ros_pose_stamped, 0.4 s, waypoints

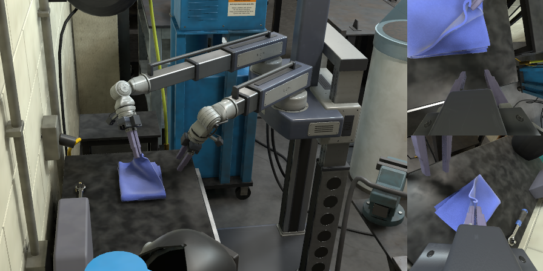R 656 375 91, -20 63 -75, 71 62 33, 4. L 509 385 58, 35 -30 -89, -6 -95 30, 44. Camera 748 2061 1137, -16 -85 -50, -99 17 4
right_pose: {position: {x: 0.6563, y: 0.3746, z: 0.0912}, orientation: {x: -0.340, y: -0.872, z: -0.276, w: 0.220}}
right_gripper: {position: 0.0037}
left_pose: {position: {x: 0.5087, y: 0.3855, z: 0.0584}, orientation: {x: 0.972, y: -0.004, z: 0.181, w: 0.153}}
left_gripper: {position: 0.0443}

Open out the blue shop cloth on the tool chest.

right_pose: {position: {x: 0.7045, y: 0.3882, z: 0.1030}, orientation: {x: -0.541, y: -0.745, z: -0.239, w: 0.309}}
right_gripper: {position: 0.0000}
left_pose: {position: {x: 0.5987, y: 0.3355, z: 0.0558}, orientation: {x: 0.972, y: -0.006, z: 0.155, w: 0.175}}
